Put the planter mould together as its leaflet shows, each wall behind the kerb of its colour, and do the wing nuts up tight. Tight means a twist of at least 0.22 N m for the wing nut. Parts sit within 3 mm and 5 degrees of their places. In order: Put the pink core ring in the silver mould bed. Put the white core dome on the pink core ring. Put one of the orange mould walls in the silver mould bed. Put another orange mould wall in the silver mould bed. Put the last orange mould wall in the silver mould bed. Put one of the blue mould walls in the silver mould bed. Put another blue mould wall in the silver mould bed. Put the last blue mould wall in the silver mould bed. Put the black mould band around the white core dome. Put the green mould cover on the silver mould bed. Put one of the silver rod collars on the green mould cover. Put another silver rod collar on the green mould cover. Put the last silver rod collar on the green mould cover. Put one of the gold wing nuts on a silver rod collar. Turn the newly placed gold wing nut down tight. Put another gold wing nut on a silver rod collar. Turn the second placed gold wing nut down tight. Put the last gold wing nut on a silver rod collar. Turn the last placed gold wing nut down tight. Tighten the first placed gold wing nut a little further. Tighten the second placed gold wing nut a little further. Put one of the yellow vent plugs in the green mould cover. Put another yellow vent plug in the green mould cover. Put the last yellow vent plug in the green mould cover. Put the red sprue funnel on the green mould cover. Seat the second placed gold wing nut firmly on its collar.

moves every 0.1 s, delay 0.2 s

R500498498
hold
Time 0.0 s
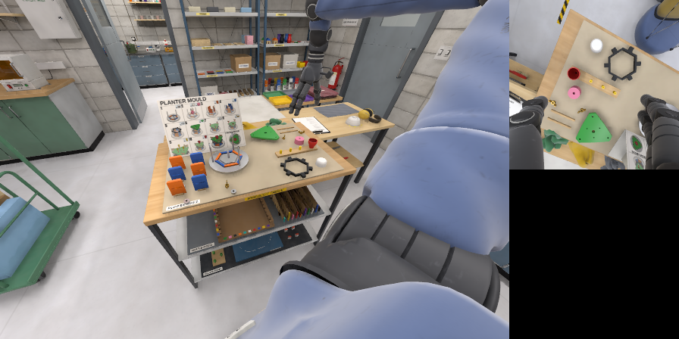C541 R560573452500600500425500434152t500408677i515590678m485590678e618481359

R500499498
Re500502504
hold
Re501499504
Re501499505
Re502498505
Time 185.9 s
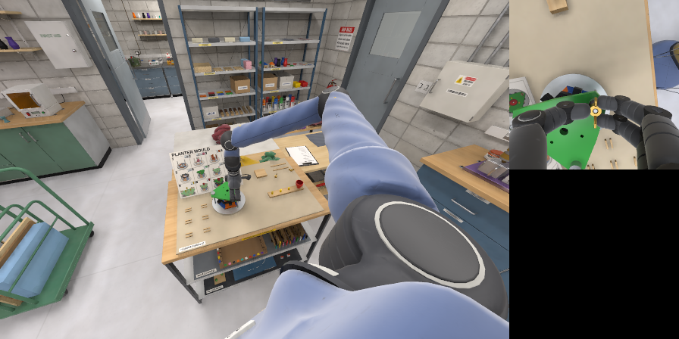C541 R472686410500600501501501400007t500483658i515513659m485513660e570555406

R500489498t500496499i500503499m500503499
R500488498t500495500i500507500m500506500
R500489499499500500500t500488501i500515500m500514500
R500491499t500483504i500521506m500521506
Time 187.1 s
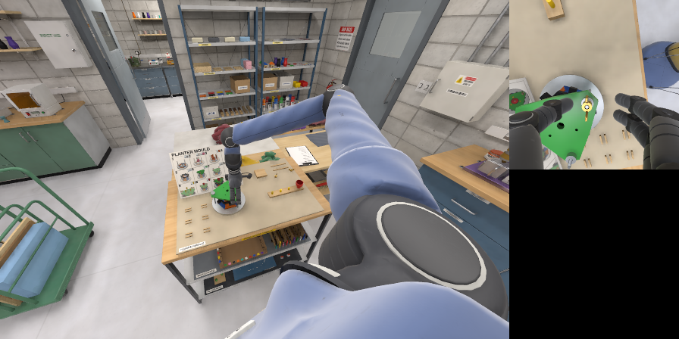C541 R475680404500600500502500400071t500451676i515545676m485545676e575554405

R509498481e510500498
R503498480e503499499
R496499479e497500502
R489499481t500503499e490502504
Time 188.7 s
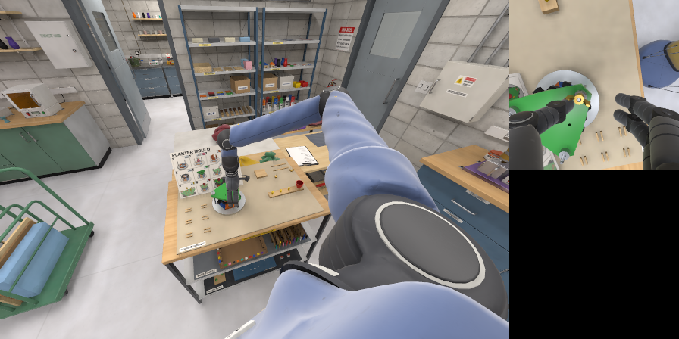C541 R473681402500600500502500400070t500453675i515545676m485545677e572554405

R513499483e513502497
R506499480t500501500e507501499
R499499479500500500500t500503500
R491499481t500504500
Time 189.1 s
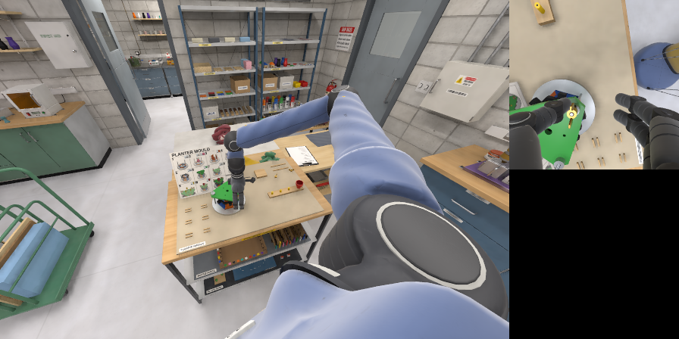C541 R478681397500600500502500400074t500449675i515545676m485545677e577554404

R485499484t500505500
R481498491
R480498499t500504499
R482498507
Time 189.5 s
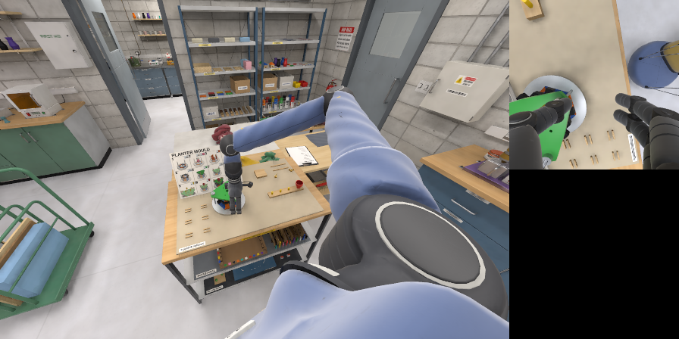C541 R473681391500600501501501400070t500453675i515545676m485545677e571555406

R486499512
R493499517
R500499519t500498501
R507499517t500496501e510499499
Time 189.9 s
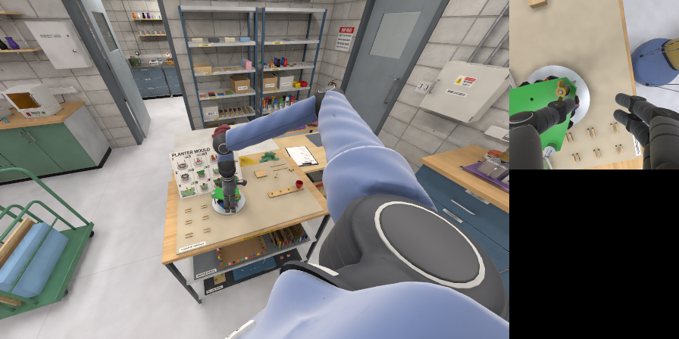C541 R467681396500600500501500400066t500457674i515545676m485545677e567555407

R514499512t500495501e515497497
R518498506
R520498499t500496500
R519499492t500497500
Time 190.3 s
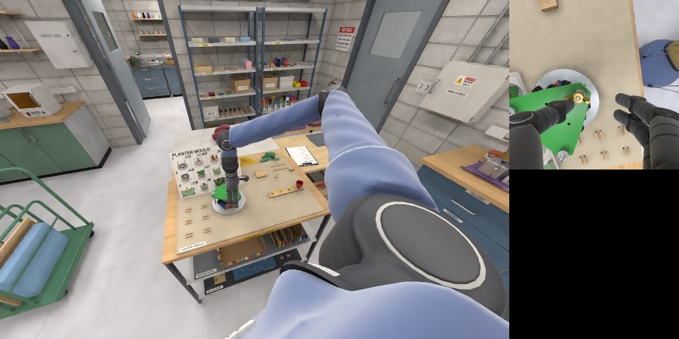C541 R473681402499600500502500400070t500453675i515545676m485545677e572554405

R515499485
R509499480t500501500
R501499479
R493499480t500504500
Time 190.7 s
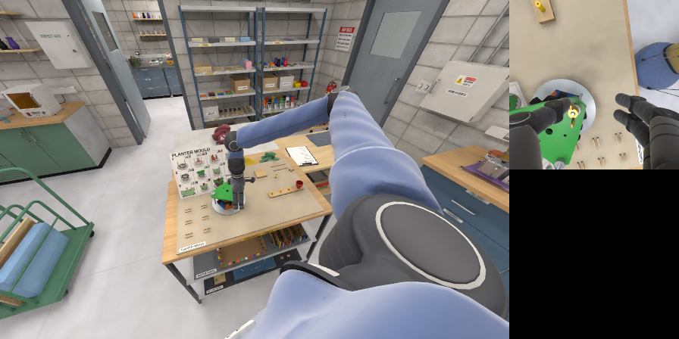C541 R478682397499600500502500400074t500449675i515545676m485545677e578555404

R486498483
R482498489t500505500
R480499496t500505500e481498505
R481499504
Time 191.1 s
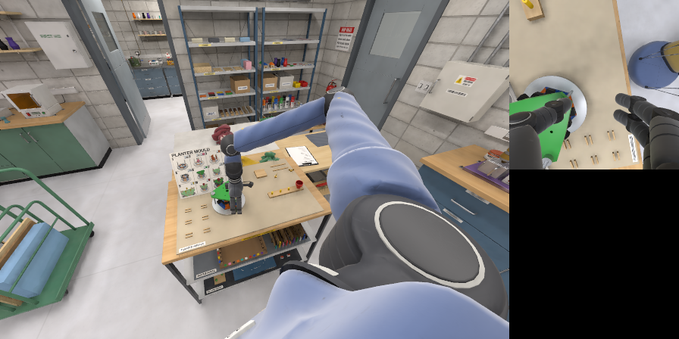C541 R474681391500600501501501400071t500452675i515545676m485545677e572555405

R484499511
R491499516
R498499519t500498500
R506499518t500497500
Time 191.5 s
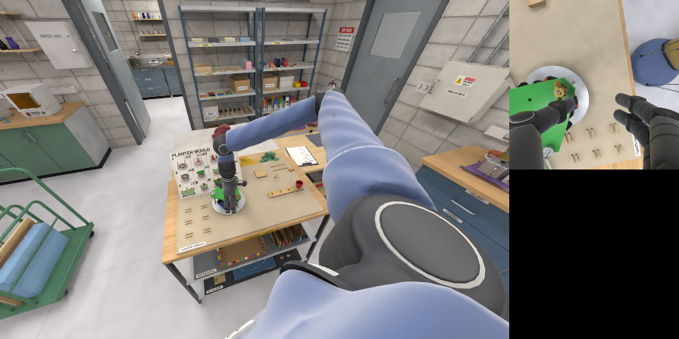C541 R467682396500600500501500400066t500457675i515545676m485545677e566555407

R512498514t500496500
R517498508t500495500
R519498501
R519499494t500497500
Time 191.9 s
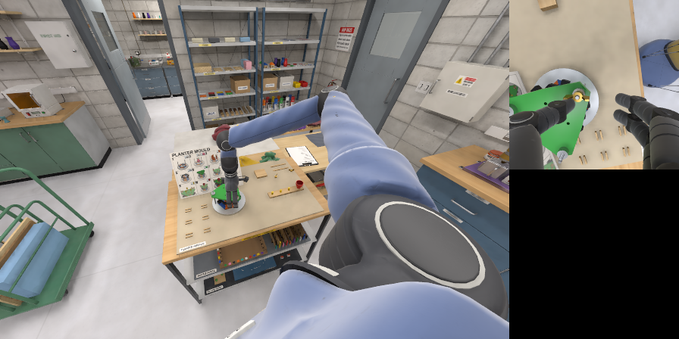C541 R473682402500600500502500400069t500453675i515545676m485545677e571555405

R516499487e516500496
R511499481e509500498
R504498479e503501500
R495498480t500503500e496503501
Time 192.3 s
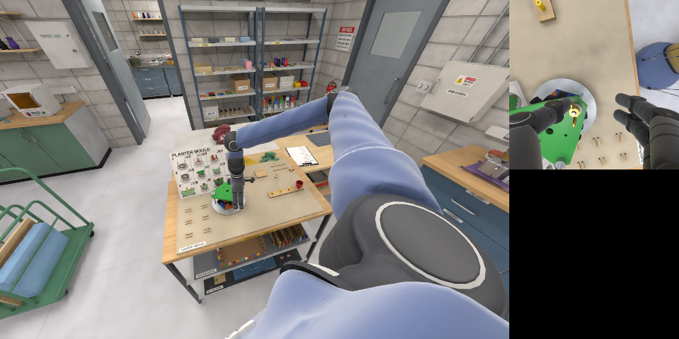C541 R478682398499600500502500400073t500450675i515545676m485545677e577554404

R488499482e488501504
R483499487t500504500
R480498494t500505499
R480498502
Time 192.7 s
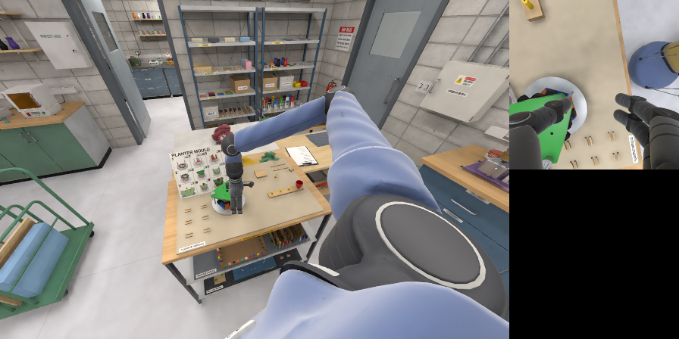C541 R474682391500600501501501400072t500451675i515545676m485545677e572554405

R484498506t500502500
R491497503
R498493499t500498501
R501484495
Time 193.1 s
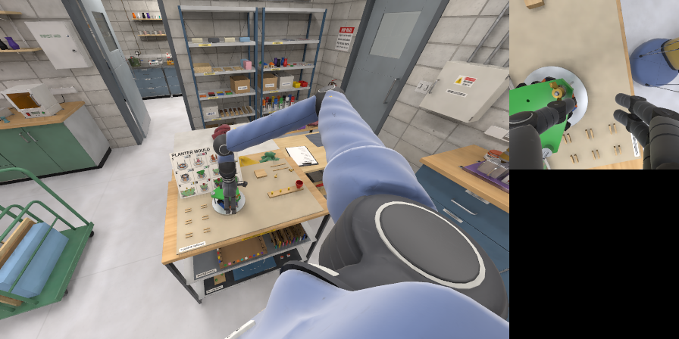C541 R468681393500600500501500400066t500456675i515545676m485545677e566554407

R501481494t500498500
R500487496
Rt500499500
hold
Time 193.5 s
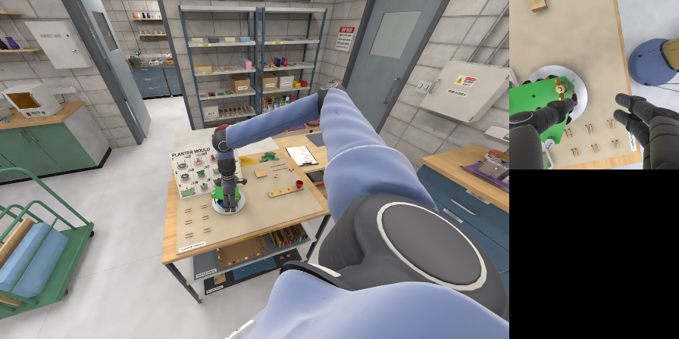C541 R468676392499600501502501400069t500454675i515545676m485545677e568552406

hold
hold
R503491501500499500500t500501497i500499497m500498497
R506485505500498500500t500507491i500490485m500490485
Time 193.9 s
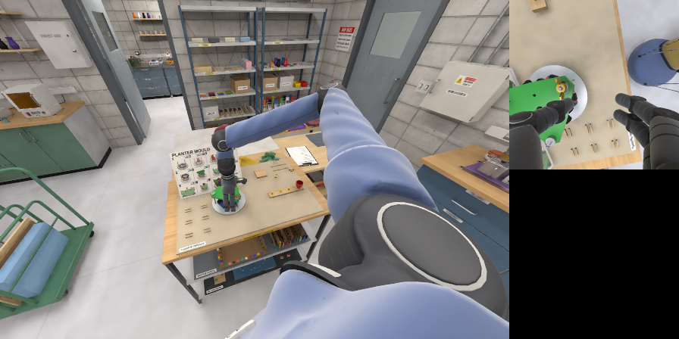C541 R468676392500600500502500400069t500453675i515545676m485545677e568552406

R512490514500496500500t500511485i500488484m500488484e516495496
R518500523500494500500t500511487i500489489m500490489e522497495
R526508532500491500500t500507492i500490496m500490496
R531511539501487500500t500504497i500494499m500494499
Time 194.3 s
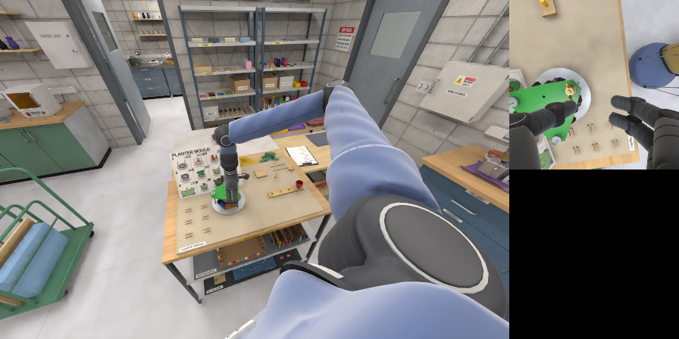C541 R473673399499600500508500400045t500465661i515532661m485533661e574550405

R535513544501485500500t500503499i500494499m500494499
R536513545501483500500t500505501i500496500m500496500e526504491
R537513545501482500500t500506501m500497500e523501492
R536512545501481500500t500503500i500500499m500500499
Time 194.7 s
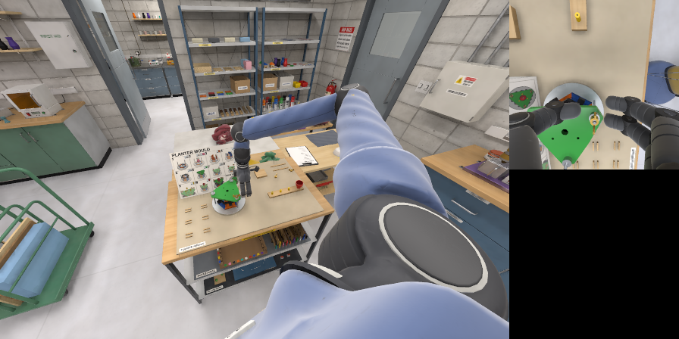C541 R488679417500600500530500405032t500470658i515525660m485525660e586552401

R536513545501480500500t500504498i500498499m500498499
R535513545501479500500t500499500i500499500m500499500
R536512546501479500500t500501499i500497500m500497500
R537513546501480500500t500499501i500501501m500501501e504503498
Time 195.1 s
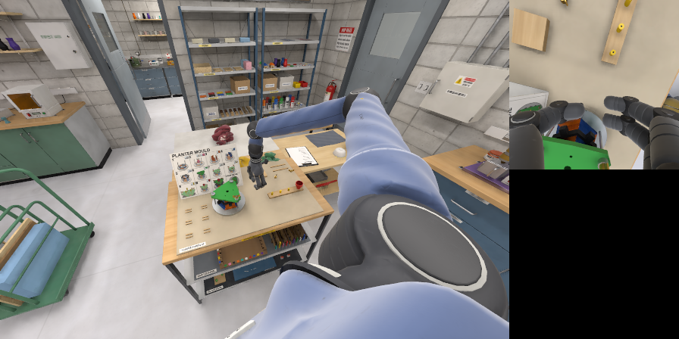C541 R503687438500600499557500418026t500475658i515523659m485523659e593555398

R536513545502481500500t500501501m500501501e500502500
R536512545502482500500e497503503
R536511545501483500500t500501500
R535512544501485500500
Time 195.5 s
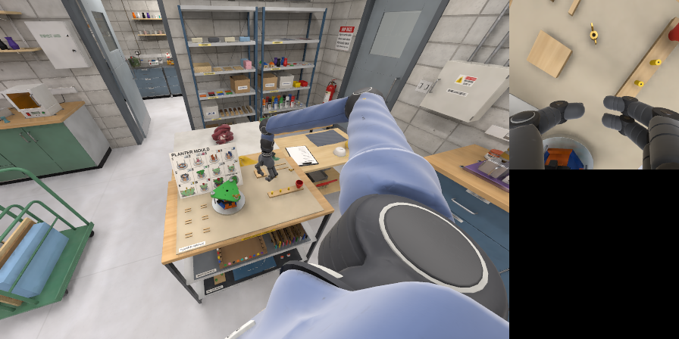C541 R519692459499600499579500438026t500475659i515524660m485524660e594554398

R532513540502487500500
R527515535502490500500
R518517523502494499500e484519507
R510519512
